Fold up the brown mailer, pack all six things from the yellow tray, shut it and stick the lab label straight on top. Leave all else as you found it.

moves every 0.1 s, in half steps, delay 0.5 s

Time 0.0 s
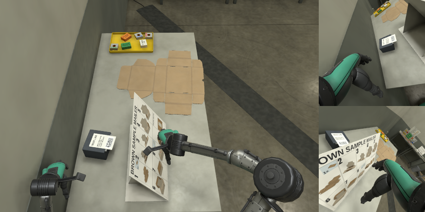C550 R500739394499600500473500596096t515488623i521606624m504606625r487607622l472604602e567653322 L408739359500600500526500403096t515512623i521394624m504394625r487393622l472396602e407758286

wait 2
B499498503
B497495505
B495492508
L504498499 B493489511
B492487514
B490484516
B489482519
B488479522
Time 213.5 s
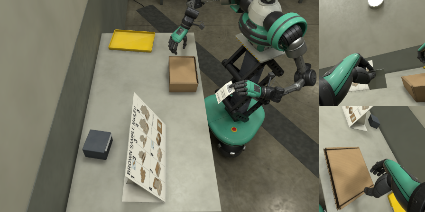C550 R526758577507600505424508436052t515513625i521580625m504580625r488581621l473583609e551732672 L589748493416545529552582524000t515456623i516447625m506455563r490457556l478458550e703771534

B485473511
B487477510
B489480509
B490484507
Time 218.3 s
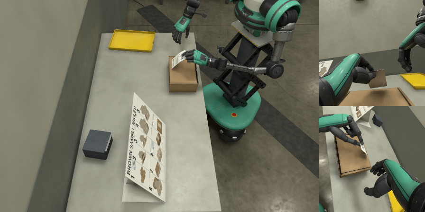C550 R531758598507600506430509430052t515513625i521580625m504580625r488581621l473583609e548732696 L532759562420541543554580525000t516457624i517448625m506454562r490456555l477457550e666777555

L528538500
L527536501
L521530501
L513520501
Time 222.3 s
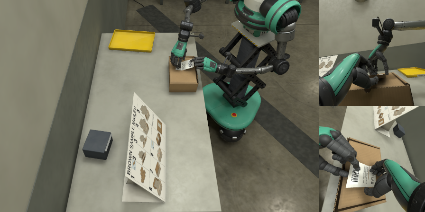C550 R528776567509599513453516413052t515513625i522580625m504580625r488581621l473583609e551736666 L550771562420542543555580525013t518473624i515434625m507456574r490460566l479461560e682781567

R542470503i500498500m500499500e499486493 L495458383472506475500t500515500i500486500
R565486503i500497500 L491462390476502479500
R571506503 L488466398479500482500
R551532503 L491474418483498483500
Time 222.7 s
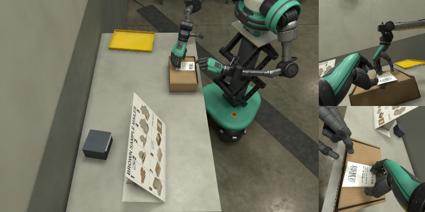C550 R528775567509599514453517413055t515513625i521583625m504582626r488581621l473583609e551736666 L554765546432560542566575502025t516481624i515425626m507456574r490460566l479461560e683771545

R520544503 L494480438487498487500
R503534503 L498490467
R501508504 L501496490496500499500
R503472506
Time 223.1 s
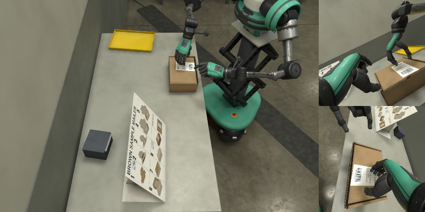C550 R539772567509599514453517413053t515513625i521581625m504581626r488581621l473583609e551735666 L553758523443576533577563487047t515495625i515411626m507456574r490460566l479461560e675758530

R501434513500504500500
R497410545497516503500
R495418591494530506500t500497500i500503500m500503500r500503500l500503500e478476571
R491444632492542509500t500492500i500509500m500508500r500508500l500508500
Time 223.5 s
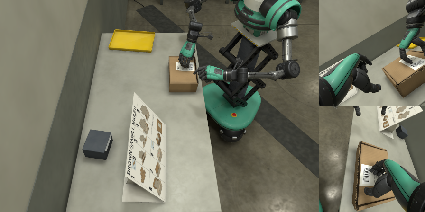C550 R541777567509599514453516413052t515513625i521580625m504580625r488581621l473583609e552738667 L552755514448581528580557484047t516496624i515411626m507456574r490460566l479461560e671753527

R487466650490546510500t500492500r500508500
R488480651490548510500
R492484639492546509500l500501500
R496488612493538507500
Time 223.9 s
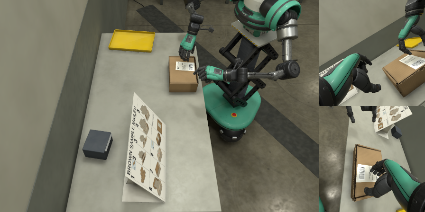C550 R540763575508599511444514418054t515512625i521581625m504582626r488582621l473584609e549733674 L552756514448581528580557484047t516496624i515411626m507456574r490460566l479461560e671753527

R498492585497528506500
R499496550500516503500
R502498521
hold
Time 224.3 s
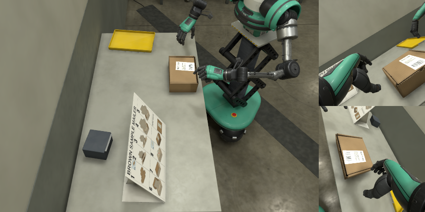C550 R537757603503600501421503439069t515505625i521589625m504589626r488590621l473590609e550733700 L552755515448581528580557484047t516496624i515411626m507456574r490460566l479461560e671753526

hold
hold
hold
hold
